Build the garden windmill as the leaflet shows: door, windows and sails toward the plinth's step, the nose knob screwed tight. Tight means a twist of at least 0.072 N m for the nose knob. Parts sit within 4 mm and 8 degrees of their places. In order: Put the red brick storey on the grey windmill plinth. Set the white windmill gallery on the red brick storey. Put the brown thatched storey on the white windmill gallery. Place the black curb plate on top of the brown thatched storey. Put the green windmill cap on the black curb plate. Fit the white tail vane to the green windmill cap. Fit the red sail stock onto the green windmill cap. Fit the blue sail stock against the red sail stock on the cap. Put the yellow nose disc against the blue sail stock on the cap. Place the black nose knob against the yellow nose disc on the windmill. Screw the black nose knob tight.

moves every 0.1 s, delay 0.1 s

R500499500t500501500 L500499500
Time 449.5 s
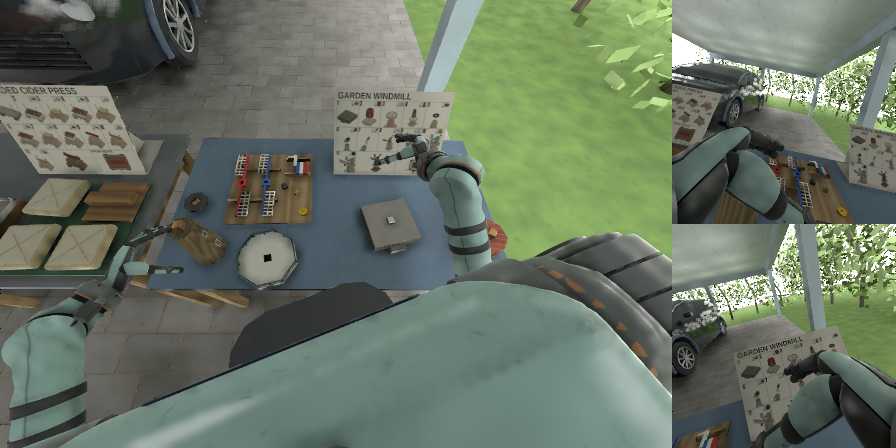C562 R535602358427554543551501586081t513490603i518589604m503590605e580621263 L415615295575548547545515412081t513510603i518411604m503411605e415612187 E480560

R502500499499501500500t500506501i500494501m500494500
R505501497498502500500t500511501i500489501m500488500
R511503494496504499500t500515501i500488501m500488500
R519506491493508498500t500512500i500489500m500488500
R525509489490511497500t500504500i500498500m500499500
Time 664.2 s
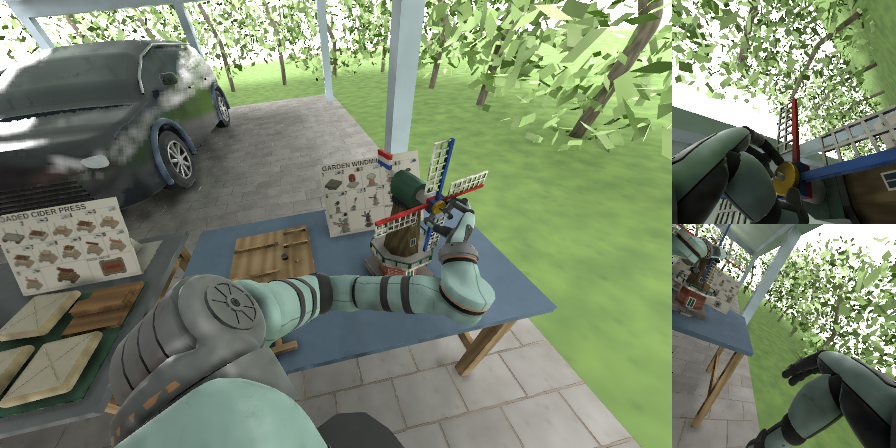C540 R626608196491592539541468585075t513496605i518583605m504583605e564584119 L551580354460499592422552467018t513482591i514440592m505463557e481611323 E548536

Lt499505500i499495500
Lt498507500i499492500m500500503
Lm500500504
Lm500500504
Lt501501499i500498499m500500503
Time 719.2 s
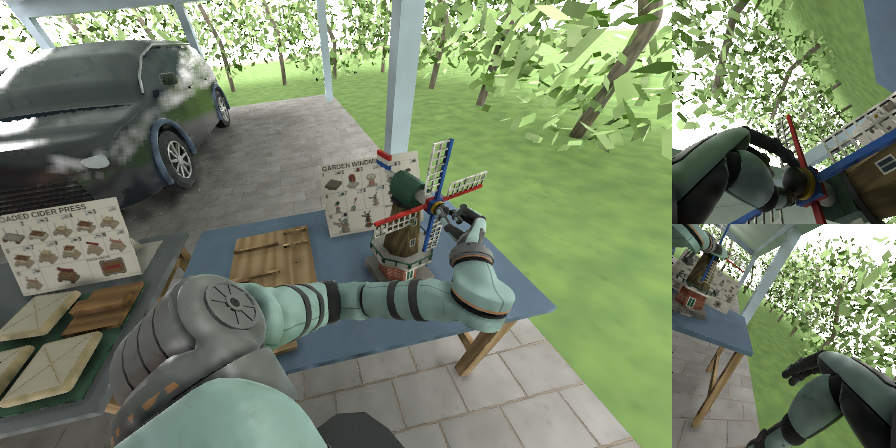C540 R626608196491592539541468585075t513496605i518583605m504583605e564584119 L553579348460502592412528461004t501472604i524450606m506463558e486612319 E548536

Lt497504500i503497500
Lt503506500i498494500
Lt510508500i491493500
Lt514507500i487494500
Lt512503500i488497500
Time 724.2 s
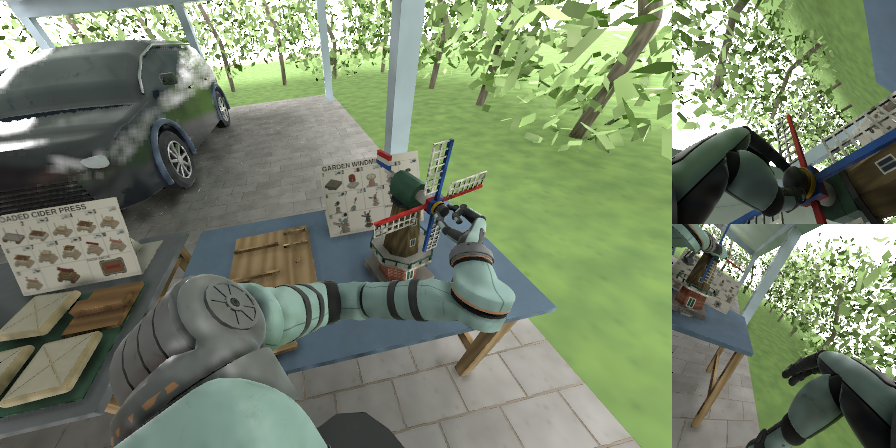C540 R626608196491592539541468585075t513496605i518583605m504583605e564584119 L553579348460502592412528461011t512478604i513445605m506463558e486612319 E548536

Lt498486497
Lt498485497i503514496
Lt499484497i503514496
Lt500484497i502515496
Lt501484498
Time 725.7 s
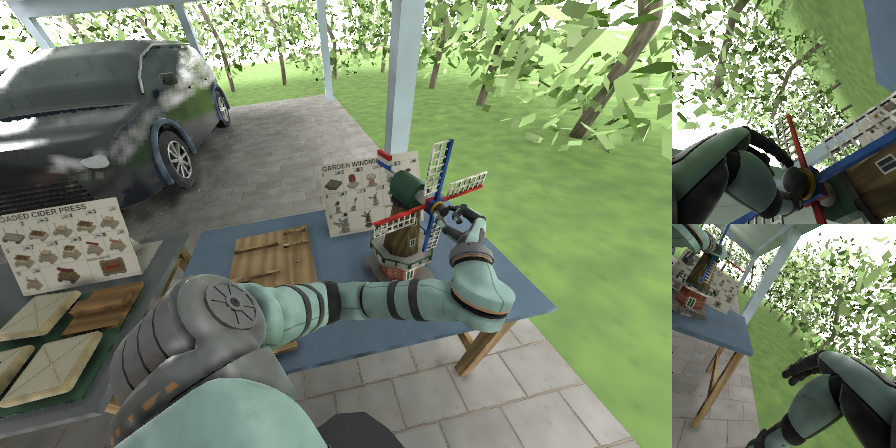C540 R626608196491592539541468585075t513496605i518583605m504583605e564584119 L553579348460502592412528461016t507480605i518442606m506463558e486612319 E548536

Lt502485497i501515497
Lt498486497i501514497
Li502513497
Li503513496
Lt498486497i504513496
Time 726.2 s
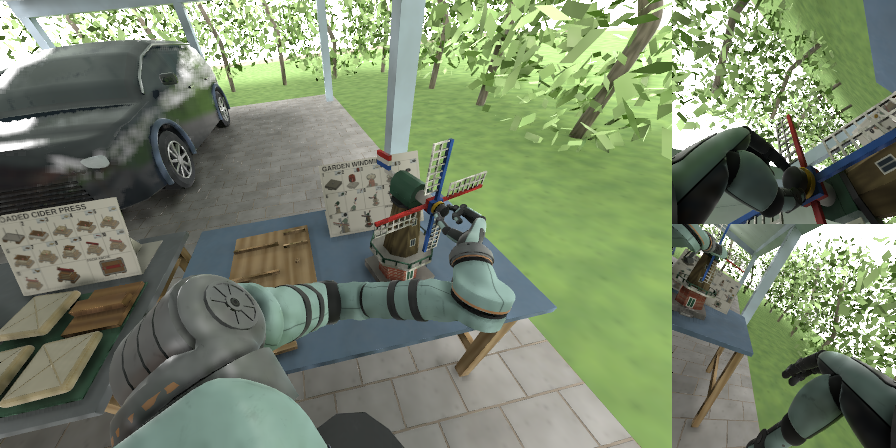C540 R626608196491592539541468585075t513496605i518583605m504583605e564584119 L553579348460502592412528461011t511478604i513446605m506463558e486612319 E548536

Lt498485497i504514496
Lt498484497
Lt500484497i502514495
Lt501484498i500515496
hold
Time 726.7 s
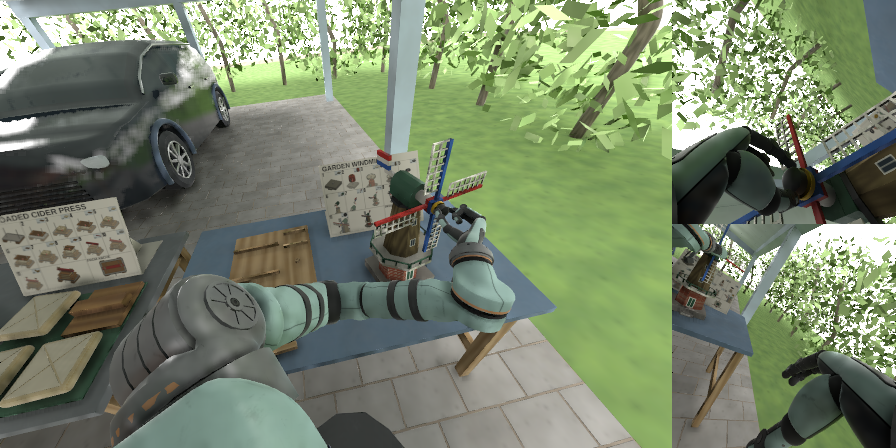C540 R626608196491592539541468585075t513496605i518583605m504583605e564584119 L553579348460502592412528461008t504475604i520447606m506463558e486612319 E548536

Lt497498500i503502500
Lt496501500i504500500
Lt496502500i505498499
L498499501t499504500i501496499
Lt506507500i495493500
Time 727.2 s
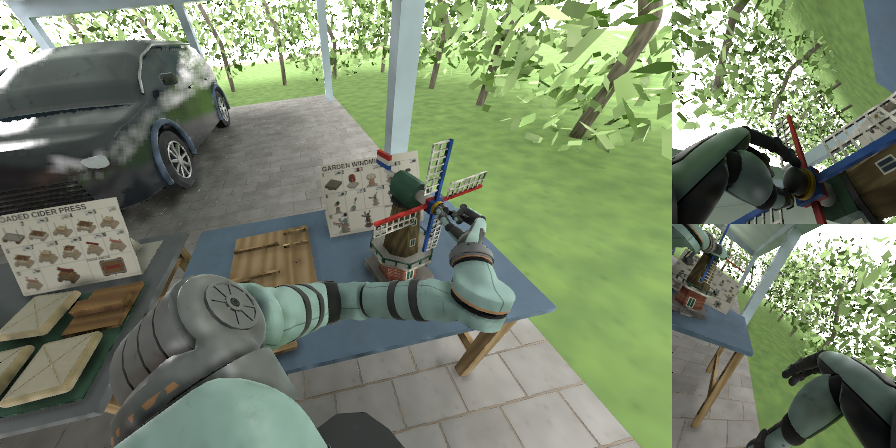C540 R626608196491592539541468585075t513496605i518583605m504583605e564584119 L553579348460502592412528461006t498474604i527449606m506463558e486612319 E548536

Lt512508500i489493500
Lt514506500i486495500
Lt510501499i490500499
Lt505493499i495507499
Lt503487498i500513498
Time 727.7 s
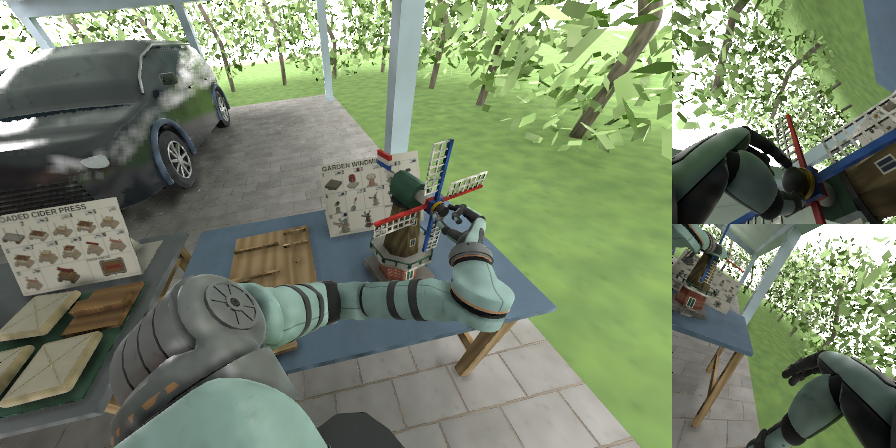C540 R626608196491592539541468585075t513496605i518583605m504583605e564584119 L553579348460502592412528461017t511482604i514441605m506463558e486612319 E548536

Lt502485497i502514497
Lt498487497i502513497
Lt498487497i503513496
Lt497486497
Li503514496
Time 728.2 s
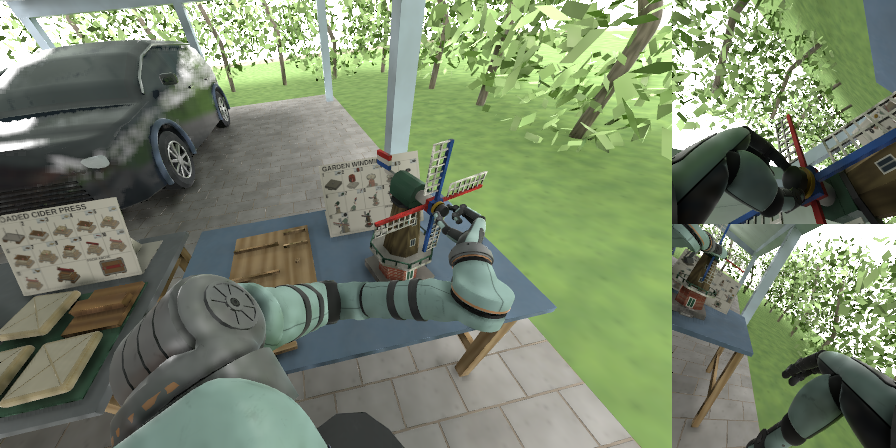C540 R626608196491592539541468585075t513496605i518583605m504583605e564584119 L553579348460502592412528461011t511478604i513445605m506463558e486612319 E548536

Lt499485497i503514496
Lt500484497i503515496
Li502515496
Lt502484498i500515496
L498498500
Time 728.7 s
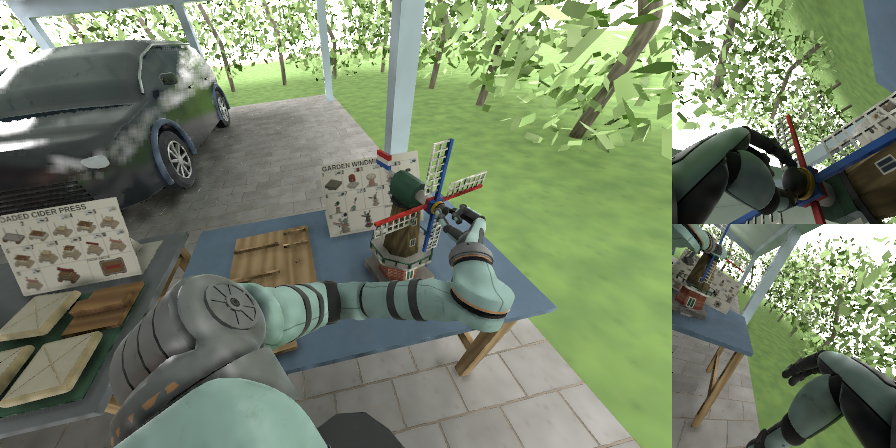C540 R626608196491592539541468585075t513496605i518583605m504583605e564584119 L553579348460502592412528461006t503474604i522448606m506463558e486612319 E548536

Lt497500501i503500500
Lt496503500i504498499
Lt498505500i503496500
Lt503506500i498494500
Lt510508500i491493500
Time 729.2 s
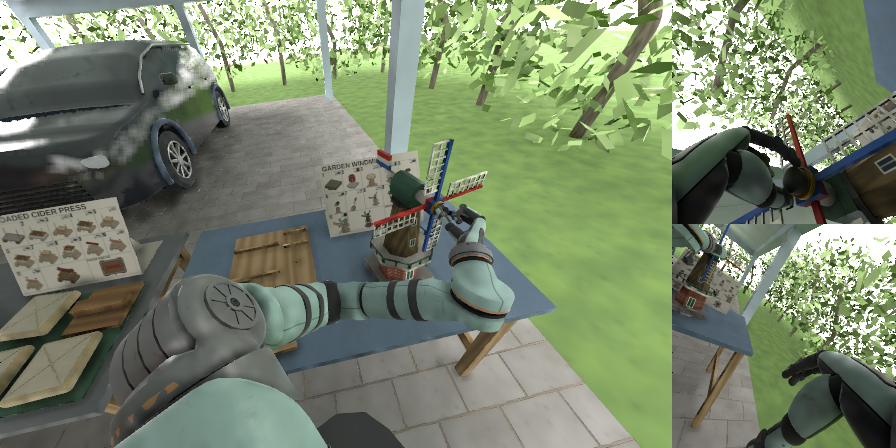C540 R626608196491592539541468585075t513496605i518583605m504583605e564584119 L553579348460502592412528461005t498474604i527449605m506463558e486612319 E548536

Lt513507500i486494500
Lt512504500i488498500
Lt507497499i493504499
Lt504489498i499512498
Lt502485497i501515497
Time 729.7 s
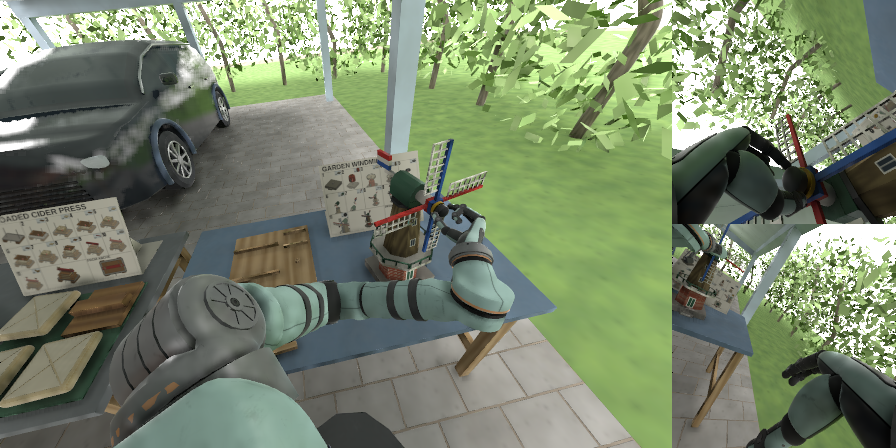C540 R626608196491592539541468585075t513496605i518583605m504583605e564584119 L553579348460502592412528461016t512481604i513442605m506463558e486612319 E548536

Lt499486497i502513497
Lt498487497i502513496
Li503513496
Lt498486497i504513496
Lt498485497i504514496
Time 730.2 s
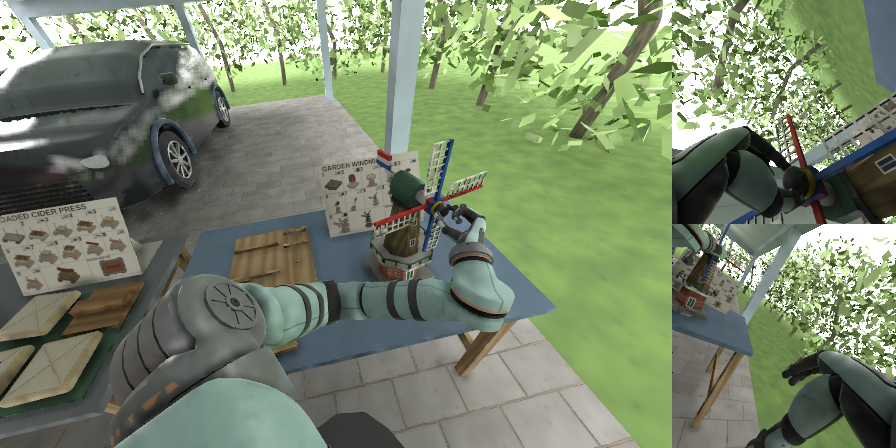C540 R626608196491592539541468585075t513496605i518583605m504583605e564584119 L553579348460502592412528461011t510478604i514446605m506463558e486612319 E548536

Lt499484497i504514496
Lt500484498i502515496
hold
Lt504485498i498514496
Lt498499500i502502499
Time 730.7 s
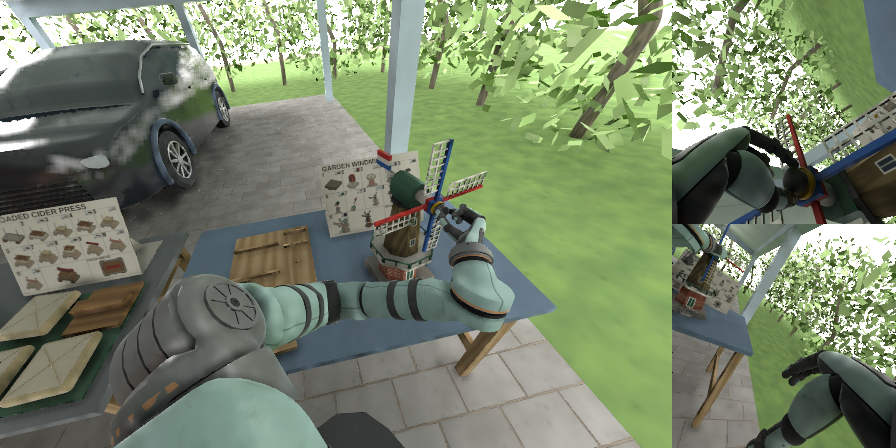C540 R626608196491592539541468585075t513496605i518583605m504583605e564584119 L553579348460502592412528461005t501473604i523449606m506463558e486612319 E548536

Lt496502500i504499499
Lt497504500i504498499
Lt501506500i500495500
Lt507508500i493493500
Lt513508500i488493500
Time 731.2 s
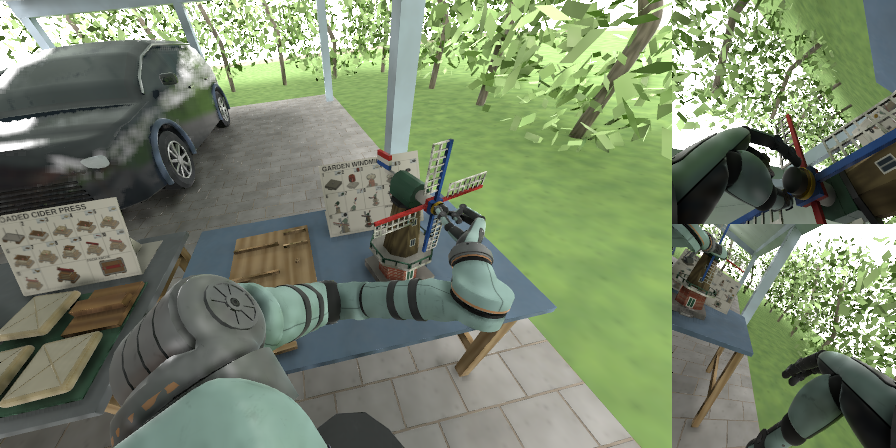C540 R626608196491592539541468585075t513496605i518583605m504583605e564584119 L553579348460502592412528461006t497474604i528449605m506463558e486612319 E548536

Lt514506500i487495500
Lt509500500i491501500
Lt504492499i496509499
Lt502485497i500515497
Lt499486497i502514497
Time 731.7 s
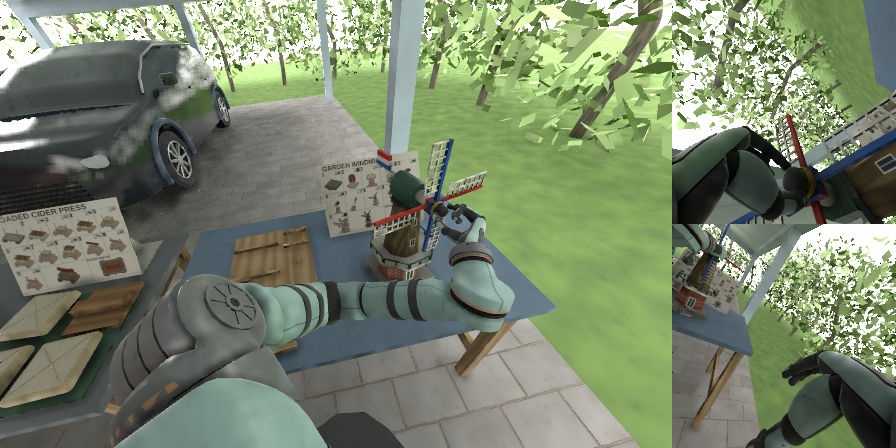C540 R626608196491592539541468585075t513496605i518583605m504583605e564584119 L553579348460502592412528461015t512480604i513444605m506463558e486612319 E548536

Lt498487497
Lt498487497i503513496
Lt498486497i503513496
Lt498485497i504514496
Lt498484497
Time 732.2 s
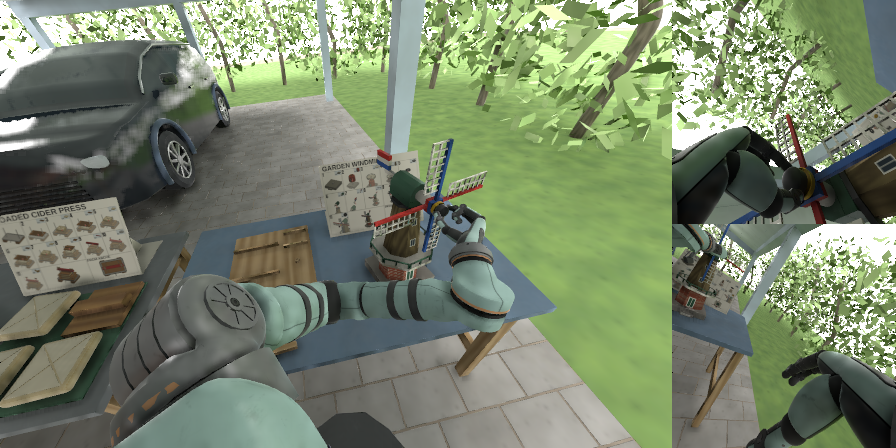C540 R626608196491592539541468585075t513496605i518583605m504583605e564584119 L553579348460502592412528461011t509478604i515446605m506463558e486612319 E548536

Lt499484497i503514496
Lt501484498i501515496
Lt502484498
Lt498498500i503503500
Lt496501500i503500500
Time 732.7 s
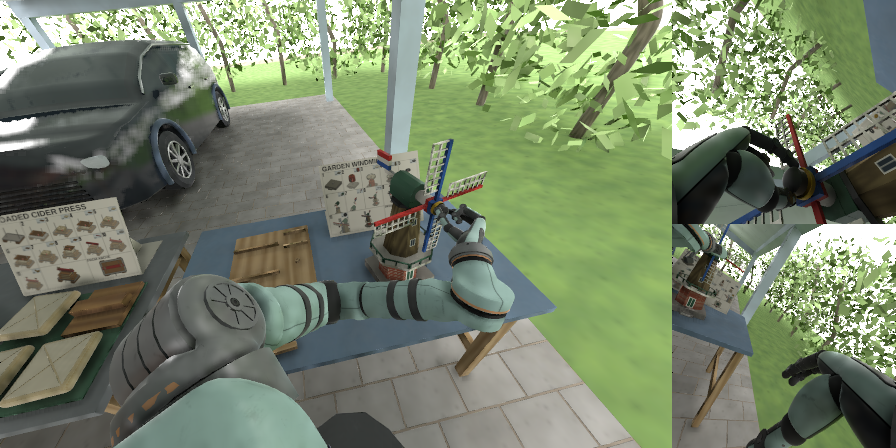C540 R626608196491592539541468585075t513496605i518583605m504583605e564584119 L553579348460502592412528461004t501473604i523449606m506463558e486612319 E548536

Lt496503500i504499499
Lt498504500i501497499
Lt504506500i496494500
Lt511507500i490492500
Lt514507500i487494500
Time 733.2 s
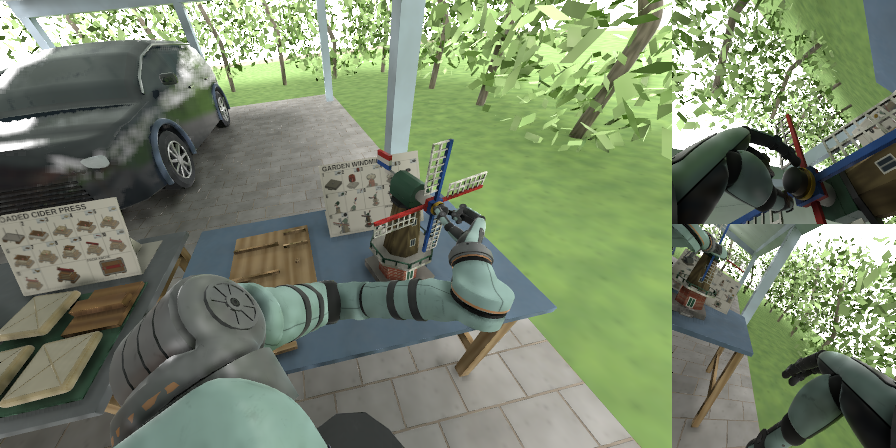C540 R626608196491592539541468585075t513496605i518583605m504583605e564584119 L553579348460502592412528461009t498476604i526447605m506463558e486612319 E548536

Lt512502500i490499500
Lt507495499i495506499
Lt503488498i499513498
Lt502485497i501515497
Lt498487497
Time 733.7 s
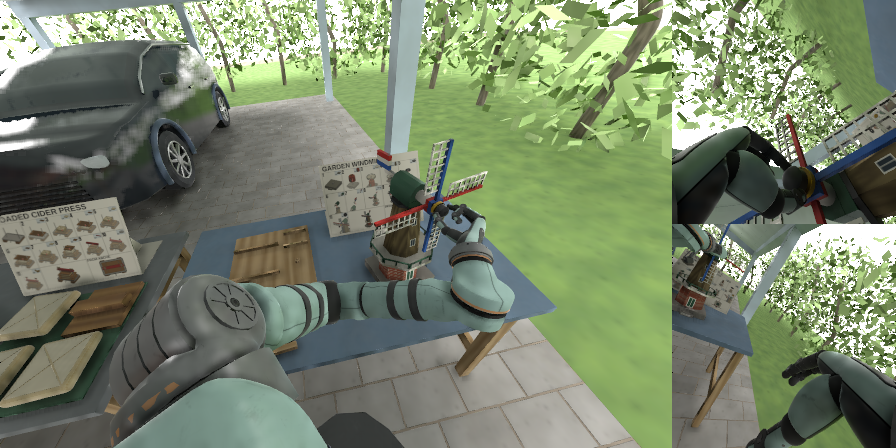C540 R626608196491592539541468585075t513496605i518583605m504583605e564584119 L553579348460502592412528461013t512479604i513445605m506463558e486612319 E548536

Lt498487497i503513496
Lt497486497
Li504513496
Lt498485497i503514496
Lt499484497
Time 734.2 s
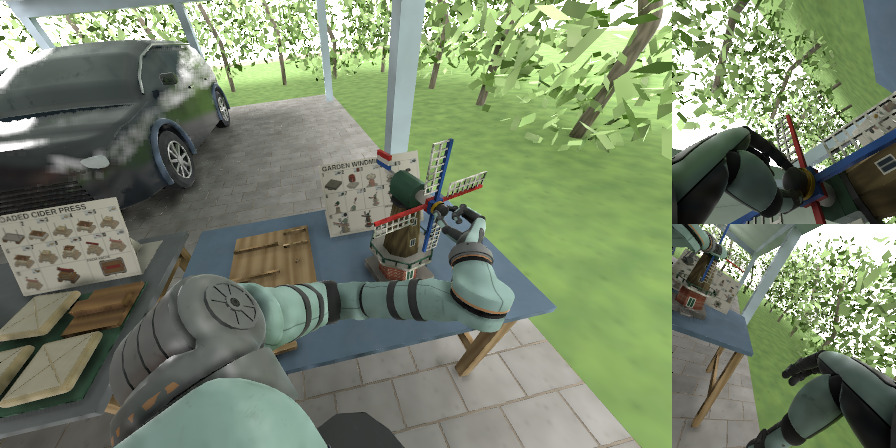C540 R626608196491592539541468585075t513496605i518583605m504583605e564584119 L553579348460502592412528461011t508478604i516446605m506463558e486612319 E548536

Lt500484498i501514496
Lt502484498i500514496
Li499514496
Lt497499500i504501500
Lt495502500i504499500
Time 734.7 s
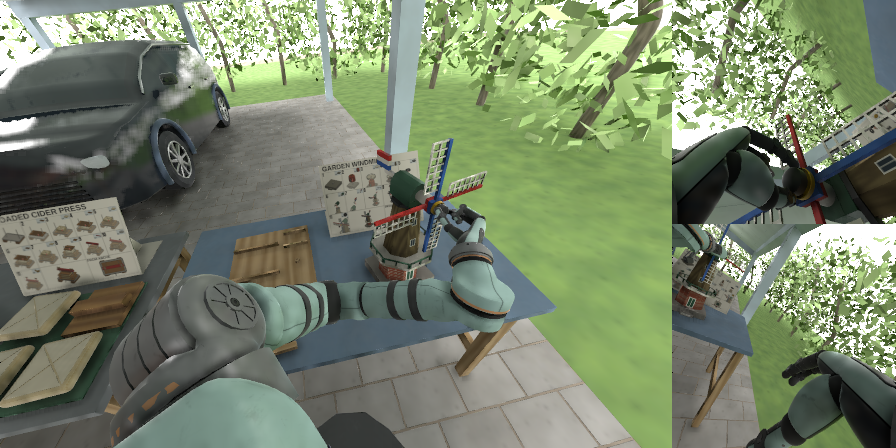C540 R626608196491592539541468585075t513496605i518583605m504583605e564584119 L553579348460502592412528461005t501473604i523449606m506463558e486612319 E548536

Lt496503500i503498500
Lt501505500i498495500
Lt508507500i492493500
Lt514507500i488493500
Lt513504499i488496499
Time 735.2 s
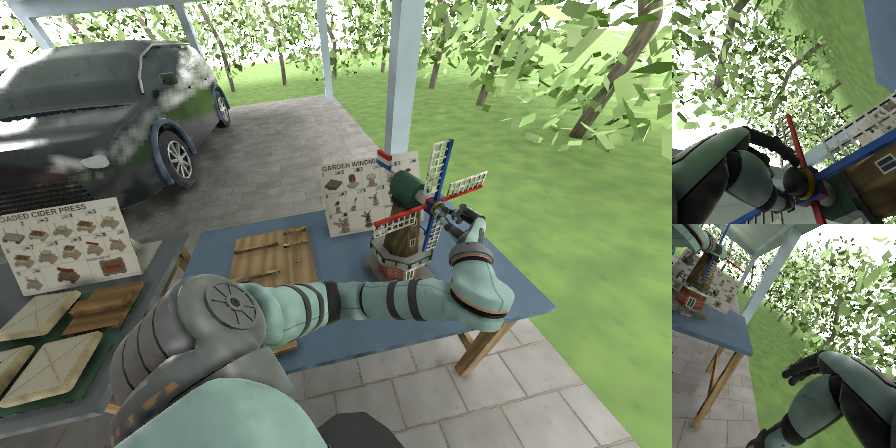C540 R626608196491592539541468585075t513496605i518583605m504583605e564584119 L553579348460502592412528461011t500477605i524445606m506463558e486612319 E548536

Lt509498499i493503499
Lt504491498i497510498
Lt502486497i500515497
Lt499486497i502514496
Lt498487497
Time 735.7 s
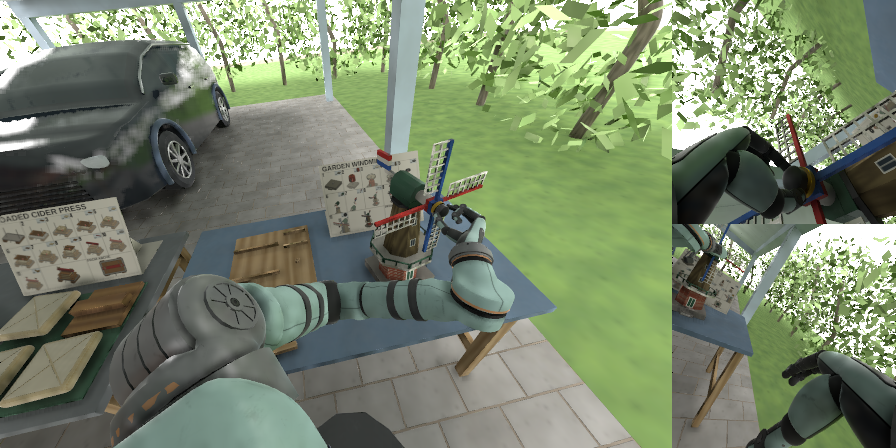C540 R626608196491592539541468585075t513496605i518583605m504583605e564584119 L553579348460502592412528461012t512478604i513445605m506463558e486612319 E548536

Lt498487497i503513496
Lt498486497i503513496
Li504514496
Lt499485497i504514496
Lt500484498i503515496
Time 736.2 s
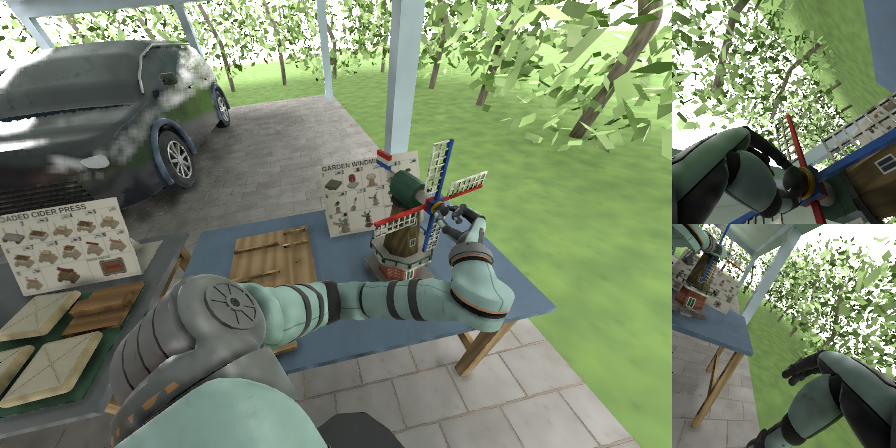C540 R626608196491592539541468585075t513496605i518583605m504583605e564584119 L553579348460502592412528461010t507477604i516446605m506463558e486612319 E548536

hold
Lt503485498i499514496
Lt498498500i503502500
Lt496501500i504500500
Lt496503500i504498500
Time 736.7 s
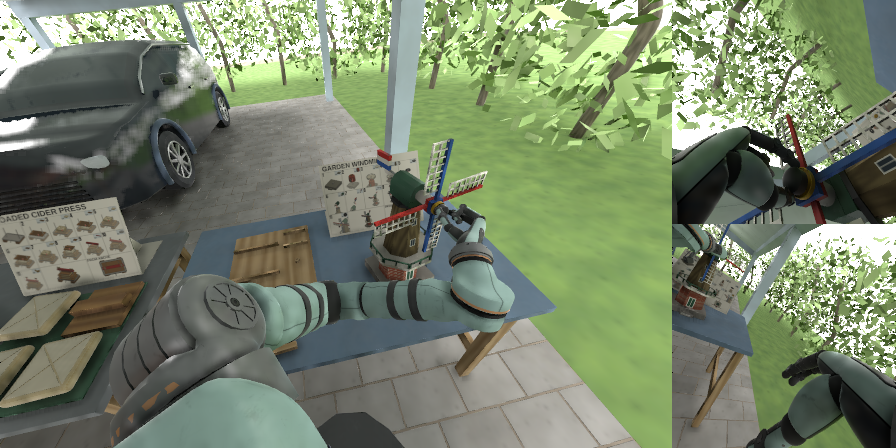C540 R626608196491592539541468585075t513496605i518583605m504583605e564584119 L553579348460502592412528461004t501472604i524450605m506463558e486612319 E548536

Lt499505500i500496499
Lt505507500i494494500
Lt512508500i489493500
Lt514506500i487494500
Lt511501500i491500500
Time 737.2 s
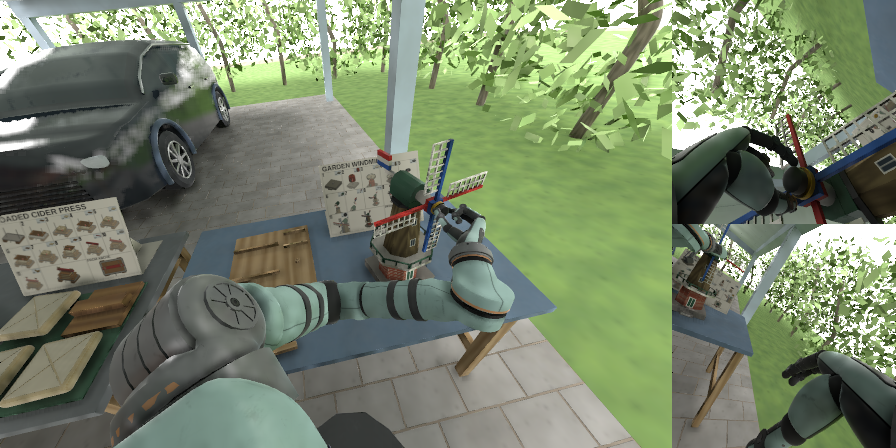C540 R626608196491592539541468585075t513496605i518583605m504583605e564584119 L553579348460502592412528461013t502479604i522444605m506463558e486612319 E548536

Lt506493499i495507499
Lt503486497i500514497
Lt501485497i501514497
Lt498487497i502513496
Lt498487497i503513496
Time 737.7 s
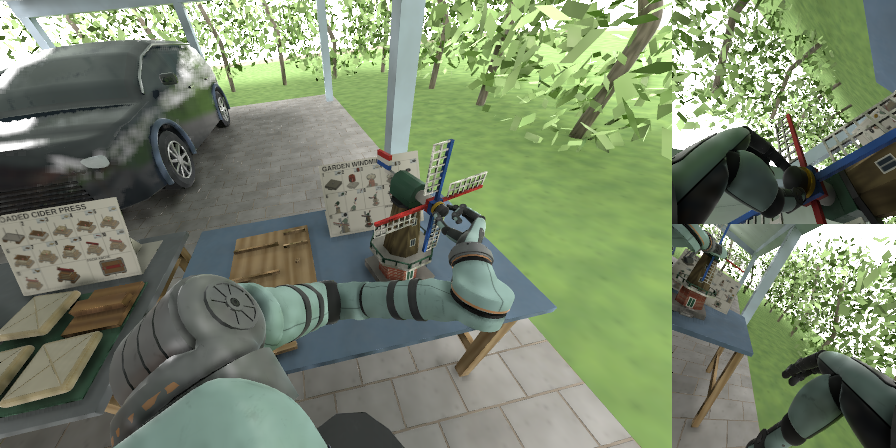C540 R626608196491592539541468585075t513496605i518583605m504583605e564584119 L553579348460502592412528461012t512478604i513445605m506463558e486612319 E548536

Lt497487497
Lt498486497i504514496
Lt499485497i503514496
Lt500484497i503514496
Lt501484498i501515496
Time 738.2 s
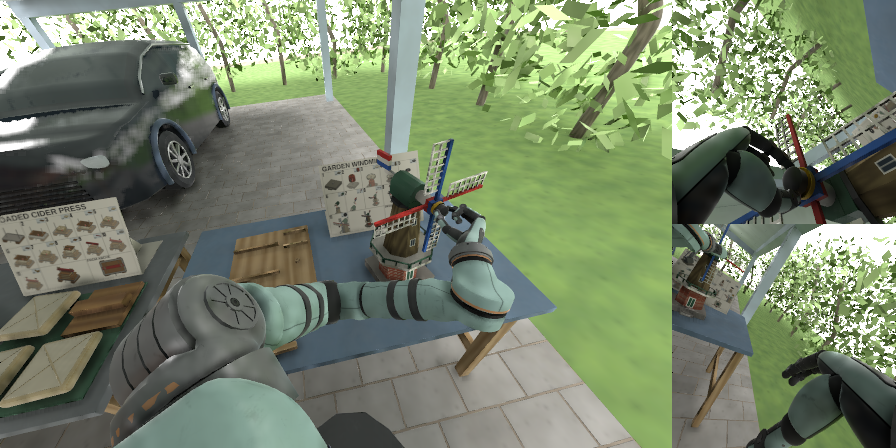C540 R626608196491592539541468585075t513496605i518583605m504583605e564584119 L553579348460502592412528461009t506476604i518446605m506463558e486612319 E548536

hold
Lt504486498i498514496
Lt497500500i503501499
Lt496503500i505498499
Lt497505501i502497500
